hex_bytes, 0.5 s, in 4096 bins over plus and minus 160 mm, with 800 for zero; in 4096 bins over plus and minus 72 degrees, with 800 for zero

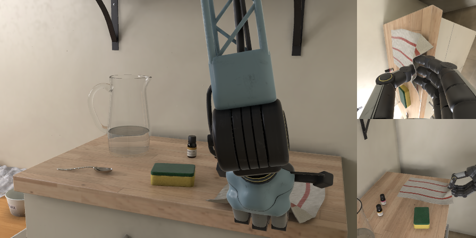R 162 292 675, 26 62 74, -22 78 -58, 0, tips 0 -11 174, 30 4 174, 0 11 173, -30 4 174. Camera 327, 0 21 98, 100 -1 0

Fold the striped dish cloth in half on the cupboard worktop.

8006AA8545B77FE7FCFFF800800800800800800800800800800800800
